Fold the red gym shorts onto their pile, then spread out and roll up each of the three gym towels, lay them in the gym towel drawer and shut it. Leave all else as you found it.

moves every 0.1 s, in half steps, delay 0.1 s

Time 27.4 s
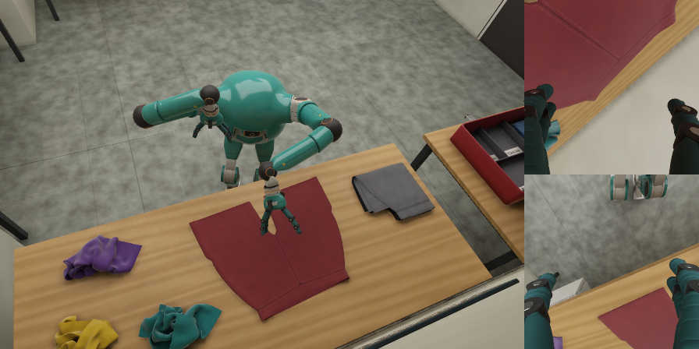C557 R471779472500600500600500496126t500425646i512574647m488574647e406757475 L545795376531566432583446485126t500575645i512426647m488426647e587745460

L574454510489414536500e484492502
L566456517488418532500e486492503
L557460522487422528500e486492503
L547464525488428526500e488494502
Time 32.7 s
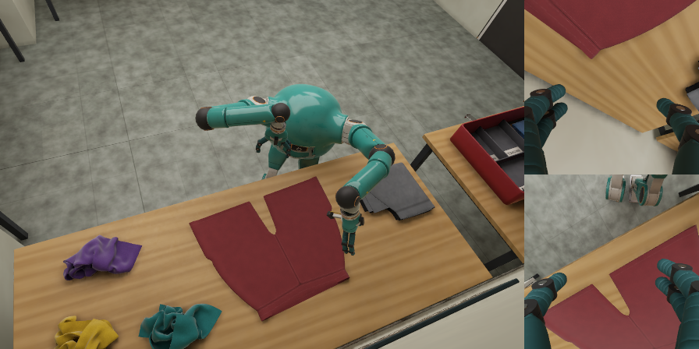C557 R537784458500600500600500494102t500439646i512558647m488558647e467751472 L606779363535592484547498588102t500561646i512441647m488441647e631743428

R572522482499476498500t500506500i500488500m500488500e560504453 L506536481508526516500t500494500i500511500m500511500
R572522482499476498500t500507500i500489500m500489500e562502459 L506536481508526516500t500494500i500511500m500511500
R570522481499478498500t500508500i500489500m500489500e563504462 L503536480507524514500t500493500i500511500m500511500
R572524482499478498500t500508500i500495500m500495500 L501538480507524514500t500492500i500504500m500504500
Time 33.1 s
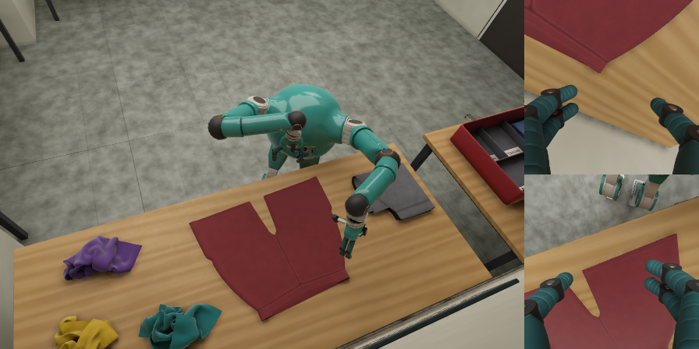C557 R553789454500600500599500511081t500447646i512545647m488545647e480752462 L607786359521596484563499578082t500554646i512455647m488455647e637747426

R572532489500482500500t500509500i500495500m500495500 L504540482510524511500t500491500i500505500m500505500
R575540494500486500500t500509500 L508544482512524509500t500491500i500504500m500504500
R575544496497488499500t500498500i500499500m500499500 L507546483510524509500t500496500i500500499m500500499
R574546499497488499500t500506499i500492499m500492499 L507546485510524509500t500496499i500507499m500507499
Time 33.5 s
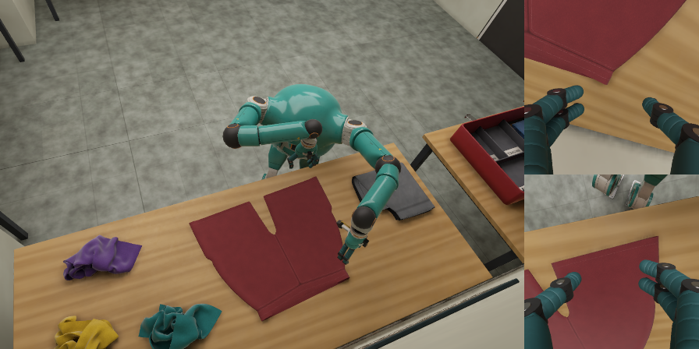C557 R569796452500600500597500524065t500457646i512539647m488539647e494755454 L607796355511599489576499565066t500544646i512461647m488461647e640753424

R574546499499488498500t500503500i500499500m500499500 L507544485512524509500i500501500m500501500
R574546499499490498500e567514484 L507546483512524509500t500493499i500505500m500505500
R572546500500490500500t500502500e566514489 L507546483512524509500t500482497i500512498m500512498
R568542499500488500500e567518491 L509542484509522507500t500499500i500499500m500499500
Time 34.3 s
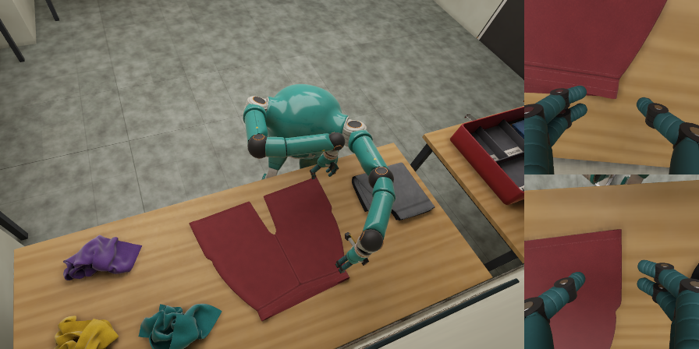C557 R593811452500600500593500536060t500460645i512538647m488538647e519761448 L610810350500600500591500542058t500538645i512463646m488463646e636765418

hold
hold
hold
L501498497
R502500499
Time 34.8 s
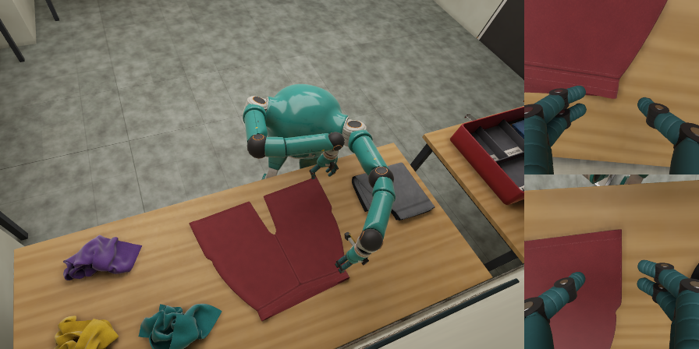C557 R593811452500600500593500536060t500460645i512538647m488538647e518761448 L610810350500600500591500542059t500539645i512462646m488462646e637765418

hold
hold
hold
R499522503t500505500i500495500m500495500 L498526501500502500500t500495500i500505500m500505500
R500546506 L497550499500506500500
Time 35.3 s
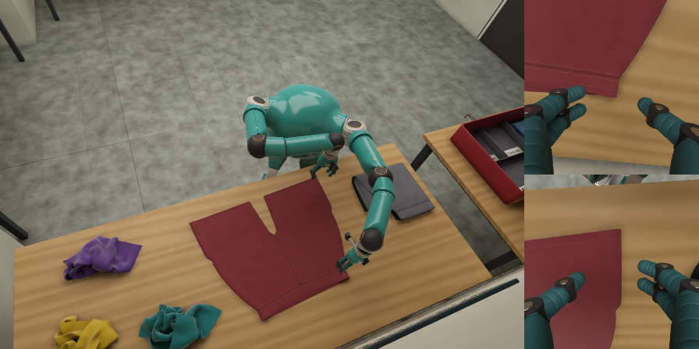C557 R593811451500600500593500536060t500460645i512538647m488538647e519761448 L610810350500600500591500542059t500539645i512462646m488462646e636765418

R502556506t500505500i500495500m500495500 L499560496500506500500i500505500m500505500
R502556506t500501500i500499500m500499500 L499558496500504500500t500499500i500501500m500501500e511522496
R501556504t500508499i500493499m500493499 L497558499t500492499i500506499m500506499e509520497
R501552502t500503500i500498500m500498500 L498550501t500497500i500502500m500502500e507514495
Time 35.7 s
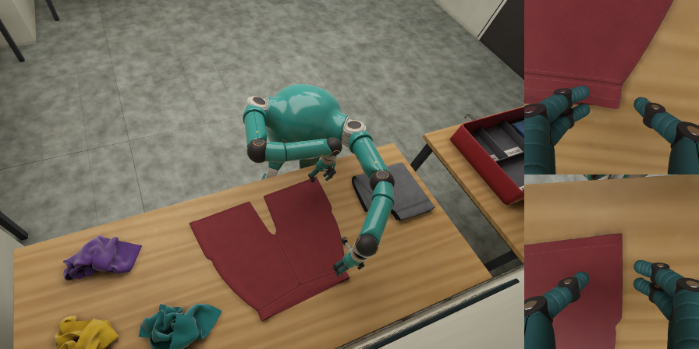C557 R593822453500600500593500536051t500465646i512533647m488533647e519767446 L609822349500600500592500539051t500535645i512467646m488467646e639769417

R501532502t500508499i500493499m500493499 L500530500t500491499i500507499m500507499
Rt500499500i500501500m500501500 L502510499t500502501i500499501m500499501
hold
Lt500504501
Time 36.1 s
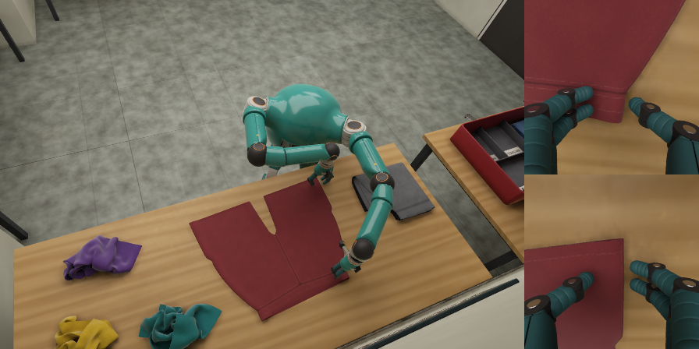C557 R593829453500600500593500536040t500471645i512528646m488528646e519771445 L609829349500600500592500539040t500528645i512472646m488472646e640771417

Li500499500m500499500
R499502498 L500502500
R500504500 L500506500
R500506500 L500508500
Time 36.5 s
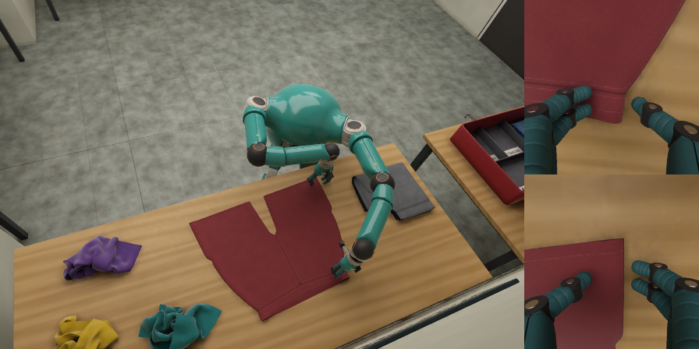C557 R593829453500600500593500536045t500468645i512531646m488531646e519771445 L609829349500600500592500539046t500532646i512469647m488469647e640772417

R500506500 L500506500
R500506500 L500506500
R500506500 L500506500
R500508500 L500508500
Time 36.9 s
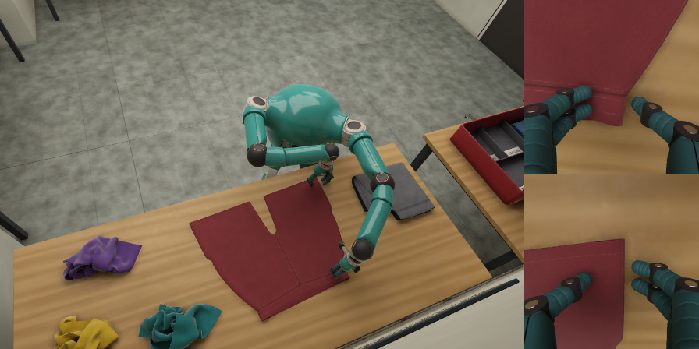C557 R593831453500600500593500536045t500468645i512531646m488531646e519772445 L609831349500600500592500539045t500532646i512469647m488469647e641772417

R500508500 L500508500
R500506500 L500508500
R500506500
R500506500
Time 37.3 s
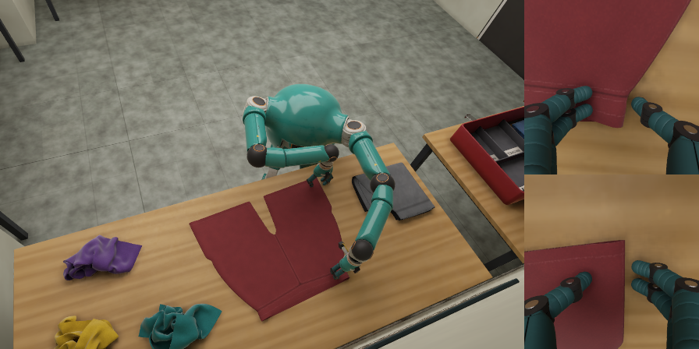C557 R593832453500600500593500536045t500468645i512531646m488531646e519772445 L609831349500600499592501539045t500532646i512470646m488470646e641773417

R500506500 L500508500m500498501
R499508498t500499501 Li500498501
R499506498
hold
Lm500497501
hold
Li500497501
hold
Rt500503501i500496500m500496500 Lt500495500i500503501m500503501
Rt500504500i500495500m500495500 Li500505500m500504500
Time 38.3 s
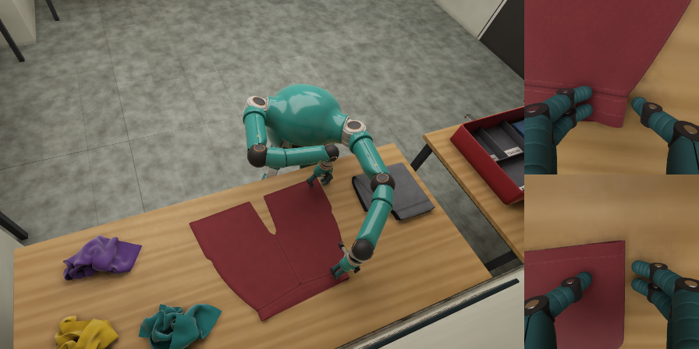C557 R593832453500600499593500536045t500469645i512531646m488531646e519772445 L609831349499600499592501539045t500532646i512470647m488470646e641773417

Rt500505500 Lt500495500i500505500m500505500
Rt500505500i500495500m500495500 Lt500494500i500506500m500505500
Rt500505500i500496500m500496500 Lt500494500m500505500
R503506501t500499500i500496500m500496500 Lt500494500i500505500m500505500
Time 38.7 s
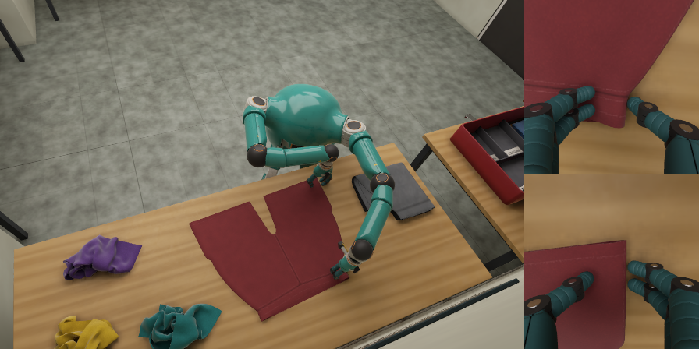C557 R593832453500600499593501536038t500471645i512526646m488526646e519772445 L608831349499600499592501539036t500526646i512473647m488474646e641773417

Rt500499500i500496500m500496500 Lt500494500i500506500m500505500
R502504499i500496500m500496500 Lt500494500m500505500
Ri500496500m500496500 Lt500494500i500506500m500505500
Ri500496500m500496500 Lt500494500i500506500m500505500
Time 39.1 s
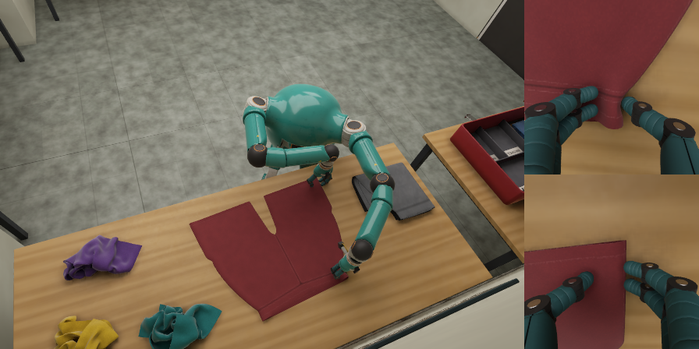C557 R593832453500600499593500536033t500470645i512521646m488521646e519772445 L608831349499600499592501539025t500519646i512477647m488477647e641773417

R500506500i500496500m500496500 Lt500494500i500506500m500505500
Ri500496500m500496500 Lt500494500i500506500m500505500
Ri500496500m500496500 Lt500494500i500506500m500505500
Ri500496500m500496500 Lt500494500i500506500m500505500
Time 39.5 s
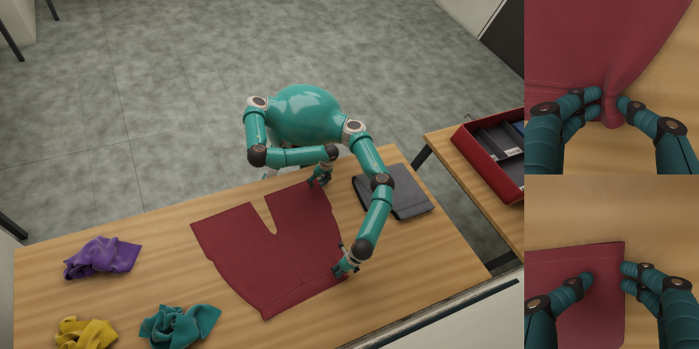C557 R593832453500600499593500536029t500471645i512517646m488517646e519773445 L608831349499600499592501539015t500513646i512481647m488481647e641773417

Ri500496500m500496500 Lt500493499i500507499m500505500
Ri500496500m500496500 Lt500493499i500507499m500505500
Ri500495500m500495500 Lt500493499i500507499m500505500
Ri500495500m500495500 Lm500506500
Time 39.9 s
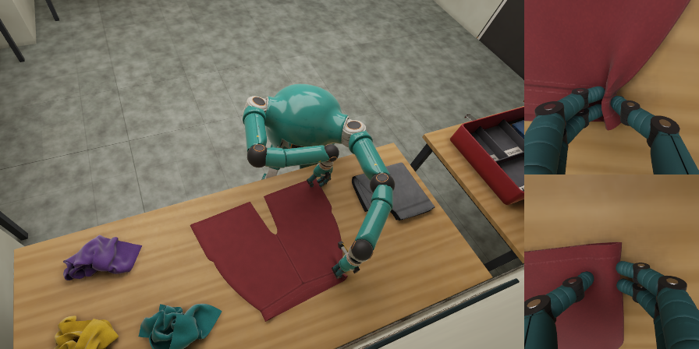C557 R593832453500600499593500536025t500471645i512513646m488513646e519772445 L608831349499600499592501539005t500507646i512485647m488485647e641773417

Ri500495500m500495500 Lt500498499i500501499m500503499
Ri500495500m500495500 Lt500487493i500510496m500510496
Ri500495500m500495500 L506508500t500477486i500518492m500518492
Ri500495500m500495500 Lt500470480i500525489m500525489
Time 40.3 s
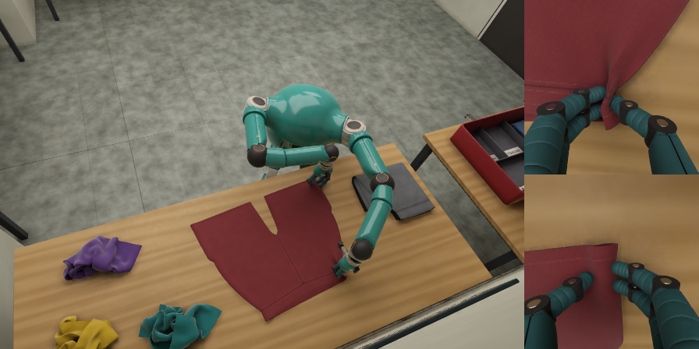C557 R593832453500600499593500536020t500471645i512507647m488508647e519773445 L608831349499600499592501539002t500506646i512486647m488486647e641773417

Ri500495500m500494500 L504508501i500524489m500524489
Rt500504499i500496498m500496498
Rt500517496i500488494m500488494
Rt500528490i500482489m500481489
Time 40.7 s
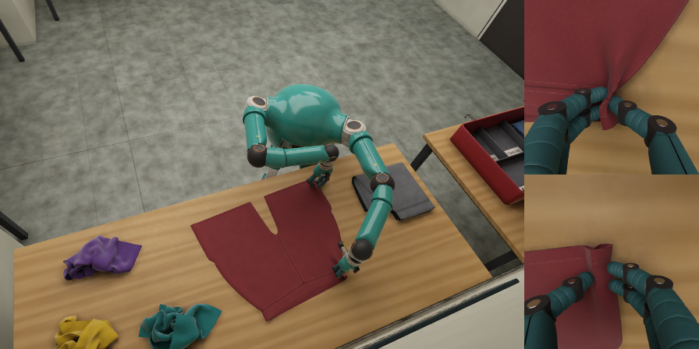C557 R593832453500600499593500536015t500471645i512503647m488503647e519772445 L609831349499600499592501538000t500504645i512488646m488487646e641773417

Rt500529488i500481489m500480488
Rt500523490i500483491m500483491
Rm500484491
hold
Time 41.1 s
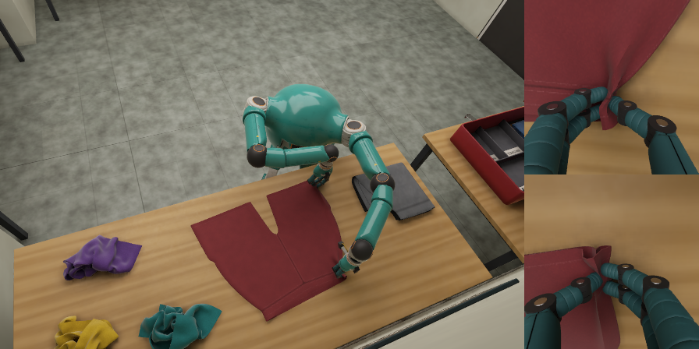C557 R593832453500600500593500536000t500482642i512496644m488496644e519773445 L609831349499600499592501539000t500504645i512488646m488487646e641773417

R500502500t500522490i500483490m500483490
R499490498501500502500 L502498499500500500500
R497474497499500503500 L502486499501500502500
R496464499499500504500t500522490 L499476498499500503500
R496460499499500504500 L497474499499500503500
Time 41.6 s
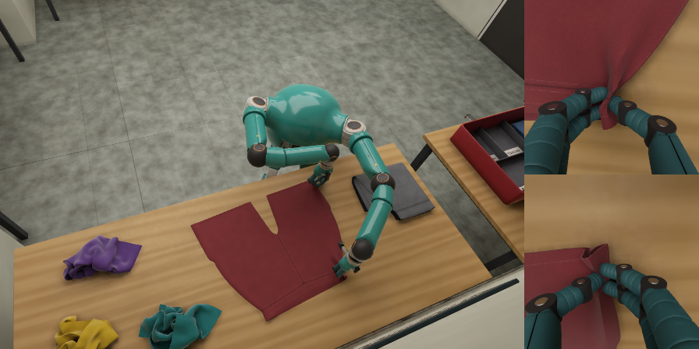C557 R593830453499600499593501536000t500482643i512495644m488495644e519771445 L609830349499600499592501538000t500504645i512489646m488487646e641772417

R497460499498500505500 L497474497499500504500
R494460496 L497474497499500504500
R489456493499502503500 L494472496497502503500
R482454492499502504500 L492470495494502502500
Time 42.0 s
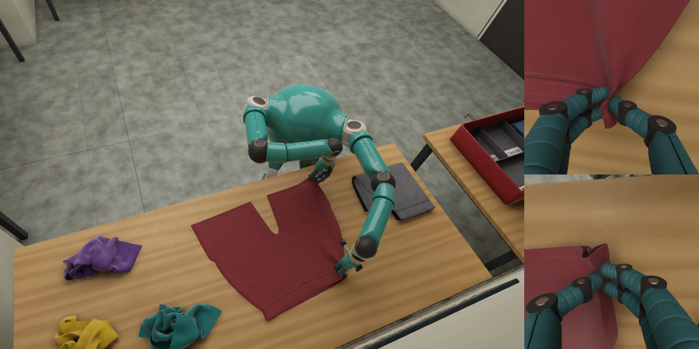C557 R592821452496600498593504536000t500483643i512495644m488495644e520766446 L608824349496600499592504538000t500504645i512489646m488489646e641770417

R478450491499502504500 L490470495494502500500
R479450488499504503500 L490470495494502500500
R479450488499504503500e485468512 L489468493494502500500
R478452491499504503500e486466514 L489470493496502501500
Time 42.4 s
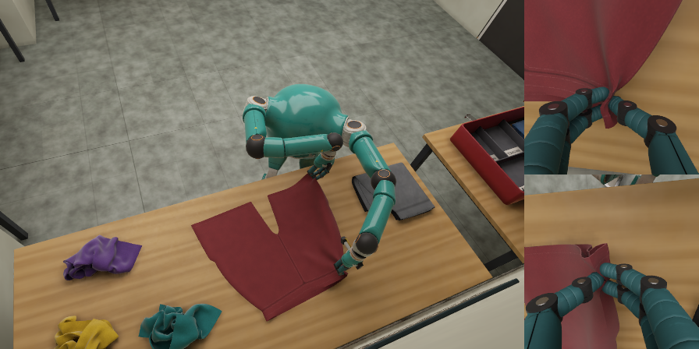C557 R587810450494600498594506534000t500483643i512495644m488495644e517761448 L606818348495600495593507537000t500504645i512489646m488489646e640768418

R474456488499504503500 L487472494496504501500
R471460485 L485476493496506499500
R469462486500502500500 L486478490
R469462486500504500500 L486478490497504499500
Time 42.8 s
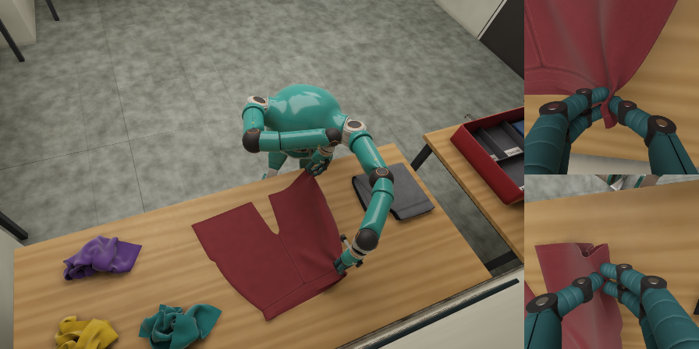C557 R582801447492600497594508532000t500483643i512495644m488496644e513755450 L603812346494599491594508534000t500504645i512489646m488489646e637765418

R469462484 L486478490497504499500
R471466485501502502500e478476514 L487480492497504499500
R482478492e486478514 L492486495
hold
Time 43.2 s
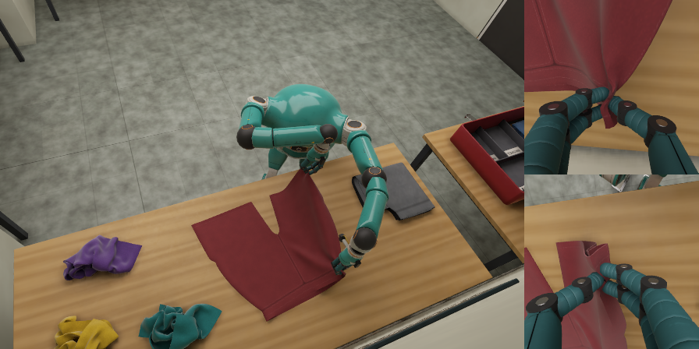C557 R575793444492600498595508530000t500483643i512495644m488496644e507752453 L600807344494599490595508531000t500504645i512489646m488489646e629765418

hold
hold
hold
hold
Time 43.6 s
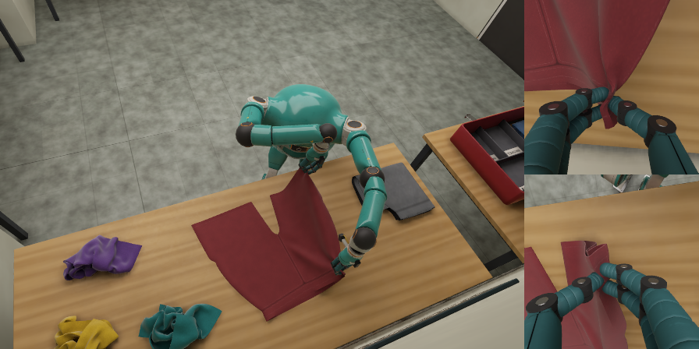C557 R574792444492600498595508530000t500483643i512495644m488496644e507750453 L600806344495599490595508531000t500504645i512489646m488489646e628765418

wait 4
B501498501
B503495502
B504492504
B506489505
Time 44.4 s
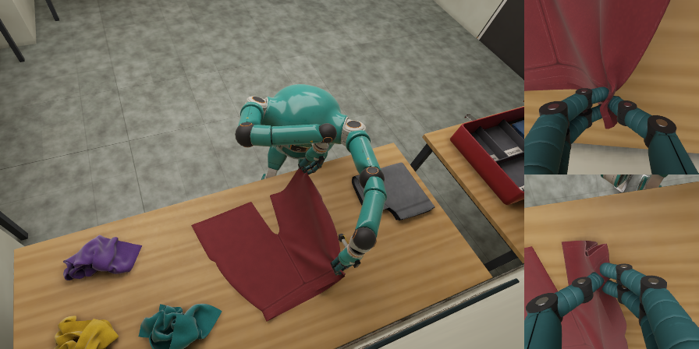C557 R574792443492600498595508530000t500483643i512495644m488496644e506750453 L599806344495599490595508531000t500504645i512489646m488489646e627765418

B507486506
B509483507
B510480509
B511478510
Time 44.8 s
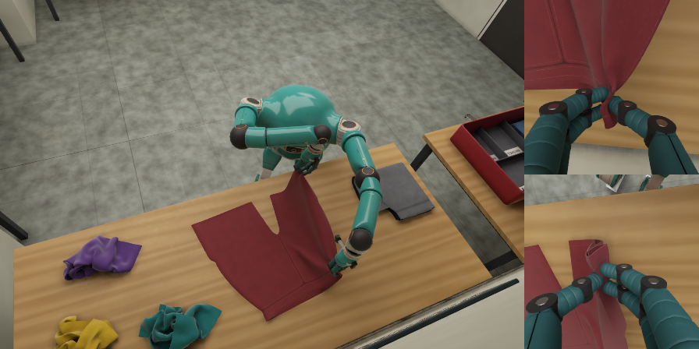C557 R568792441492600498594508532000t500483643i512495644m488496644e501750450 L596806342495599490594508533000t500504645i512489646m488489646e623765417

B512475511
B514473512
B515471513
B516469514
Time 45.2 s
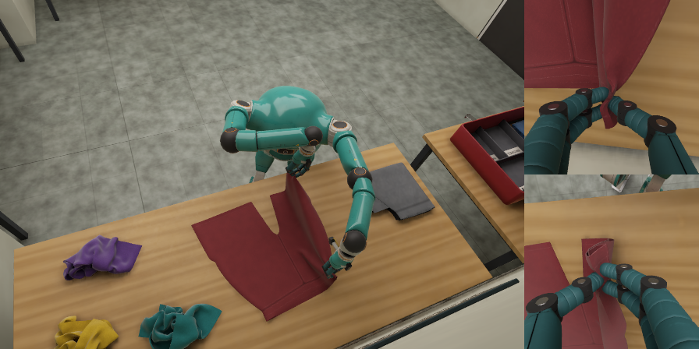C557 R559792438492600497593508535000t500483643i512495644m488496644e492750445 L590806340495599489593508536000t500504645i512489646m488489646e615765416

B517467515
B518466515
B518465515
B518463516
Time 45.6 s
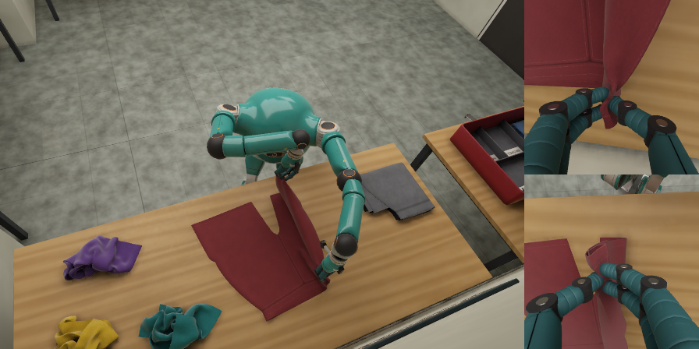C557 R548792434492600497591508539000t500483643i512495644m488496644e481750437 L583806337496599489591508540000t500504645i512489646m488489646e605765414

L500500500 B519462517
B520462517
B520461518
B520461518
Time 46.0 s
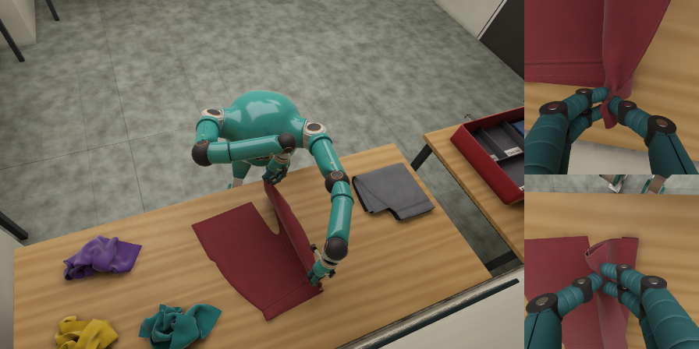C557 R535792428492600497589508544000t500483643i512495644m488496644e468750428 L575806333496599489589508545000t500504645i512490646m488489646e593765411

B520461518
B520461517
B520462517
B520462517
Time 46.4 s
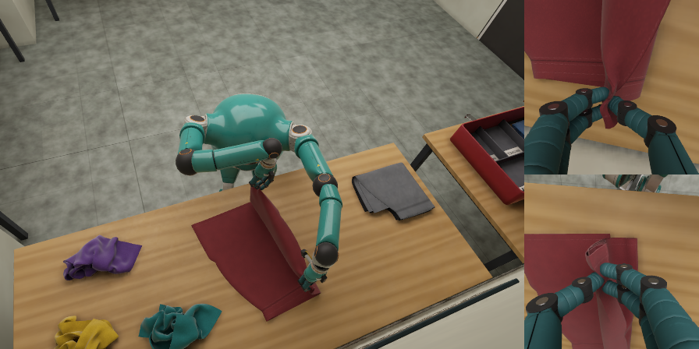C557 R522792421493600496587508549000t500483643i512495644m488496644e455750418 L567806329497599489586508550000t500504645i512490646m488489646e581765408

B519463516
B518465515
B517466515
B516467515
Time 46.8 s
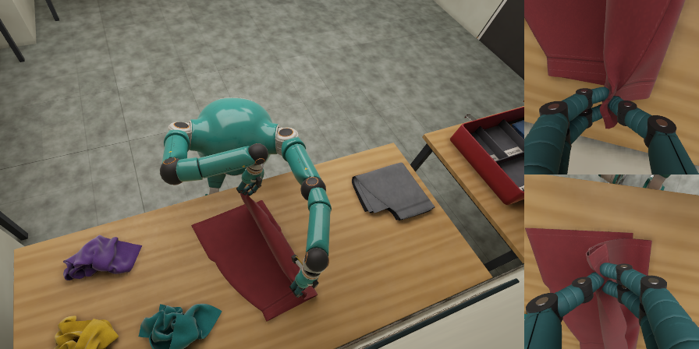C557 R510792414493600496584508553000t500483643i512495644m488496644e444750408 L560806324497599489584508554000t500504645i512490646m488489646e569765404

B516469514
B515471513
B514474512
B512476511
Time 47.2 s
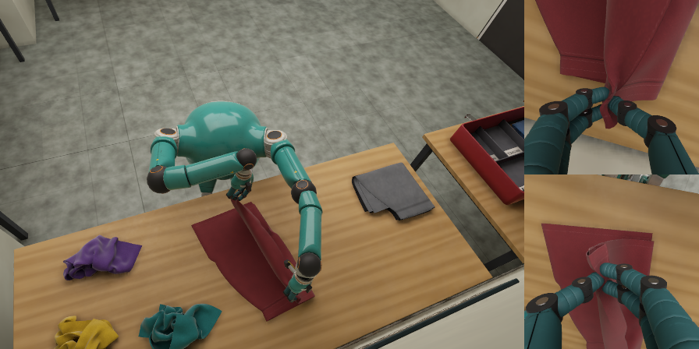C557 R501792408493600496582508557000t500483643i512495644m488496644e434750398 L554806320498599489582508557000t500504645i512490646m488489646e560765400

B511478510
B510480509
B509483507
B507486506
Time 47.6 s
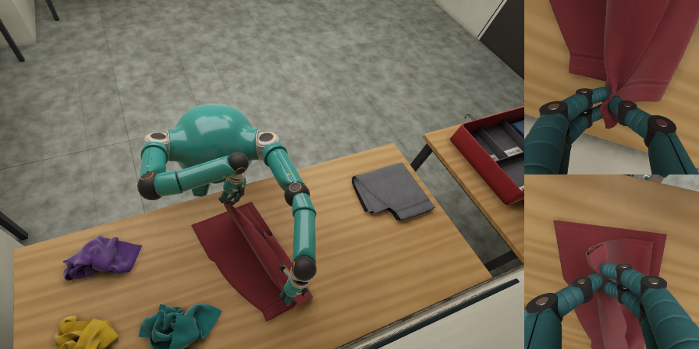C557 R494792404493600495580508559000t500483643i512495644m488496644e428750392 L550806317498599489580508560000t500504645i512490646m488489646e554765397

B505489505
B504492504
B502496502
hold
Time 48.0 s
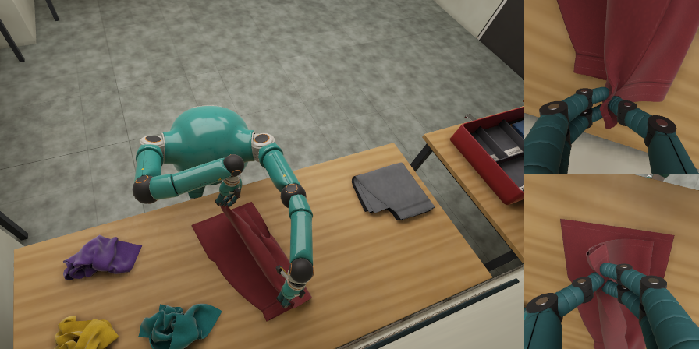C557 R491792401493600495580508560000t500483643i512495644m488496644e425750388 L549806316498599489579508561000t500504645i512490646m488489646e550765395

hold
hold
hold
hold
